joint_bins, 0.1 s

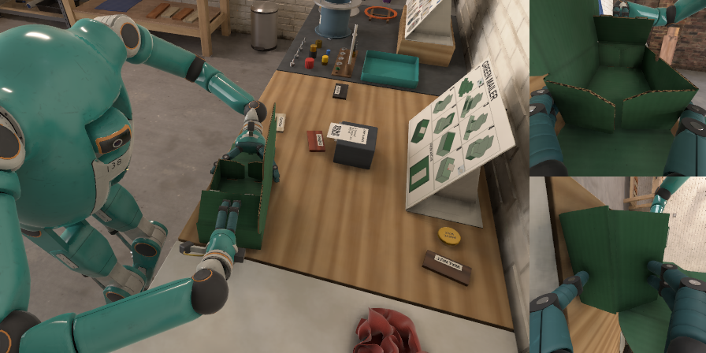R joints 47 58 -30 96 126 -65 -76, 462 -120 81, -9 92 -39, -3 39 92, 83, tips 0 -50 145, 12 49 146, -12 50 147. L joints 34 54 -30 101 128 -48 6, 441 90 37, 10 -97 -22, -99 -10 0, 126, tips 0 89 137, 12 -86 140, -12 -86 139. Torso joints 431. Base. Camera 631 -620 742, -14 71 -70, 98 20 1

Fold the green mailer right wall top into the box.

132 131 124 133 120 130 137 161 128 129 128 128 127 128 128 127 128 128 128 128 128 128 128 128 255 128 128 128 128 128 128 128 128 128 128 128 128 128
